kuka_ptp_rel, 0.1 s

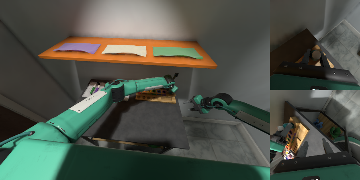R joints 42 76 -63 118 -106 48 85, 513 -342 94, 35 35 -87, -62 -61 -50, 50. L joints 69 -12 -88 51 -121 48 19, 686 -269 67, 37 -44 -82, -77 -64 0, 33. Torso joints 660. Base. Head 6 49. Camera 133 5 668, 65 7 -75, 10 -100 0

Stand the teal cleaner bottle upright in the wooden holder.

L: PTP_REL {A1 0.01, A2 0.02, A3 -0.04, A4 0.11, A5 -0.07, A6 0.06, A7 0.12}
L: GRIP(49.6)
